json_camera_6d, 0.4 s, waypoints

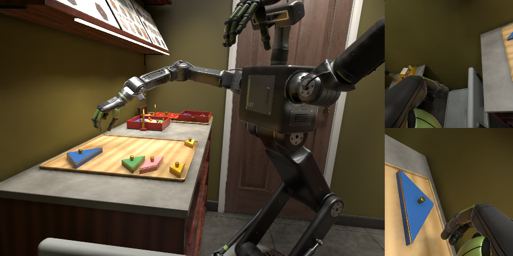R -367 0 1019, -29 93 23, -74 -6 -67, 26, tips 15 26 124, 24 67 125, 6 67 125, -10 40 66, -21 39 59. L 137 -208 601, -4 98 22, 93 -4 38, 96, tips 15 12 123, 21 -106 124, 4 -106 125, -13 -107 122, -28 -104 102. Base. Camera 1196, 4 -98 -22
{"right": {"position": [-0.367, 0.000, 1.019], "rotation": [0.612, 0.364, -0.702, -0.736, -0.062, -0.674], "gripper": 0.026, "thumb": [0.015, 0.026, 0.124], "index": [0.024, 0.067, 0.125], "middle": [0.006, 0.067, 0.125], "ring": [-0.010, 0.040, 0.066], "little": [-0.021, 0.039, 0.059]}, "left": {"position": [0.137, -0.208, 0.601], "rotation": [-0.377, -0.216, 0.901, 0.925, -0.044, 0.377], "gripper": 0.096, "thumb": [0.015, 0.012, 0.123], "index": [0.021, -0.106, 0.124], "middle": [0.004, -0.106, 0.125], "ring": [-0.013, -0.107, 0.122], "little": [-0.028, -0.104, 0.102]}, "base": [0.000, 0.000, 0.000]}

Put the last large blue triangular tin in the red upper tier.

{"right": {"position": [-0.406, 0.033, 0.911], "rotation": [0.775, 0.356, -0.523, -0.544, -0.045, -0.838], "gripper": 0.026, "thumb": [0.015, 0.026, 0.124], "index": [0.024, 0.067, 0.125], "middle": [0.006, 0.067, 0.125], "ring": [-0.010, 0.040, 0.065], "little": [-0.021, 0.039, 0.059]}, "left": {"position": [0.137, -0.208, 0.600], "rotation": [-0.377, -0.216, 0.901, 0.925, -0.044, 0.377], "gripper": 0.096, "thumb": [0.015, 0.012, 0.123], "index": [0.021, -0.106, 0.124], "middle": [0.004, -0.106, 0.125], "ring": [-0.013, -0.107, 0.122], "little": [-0.028, -0.104, 0.102]}, "base": [0.000, 0.000, 0.000]}
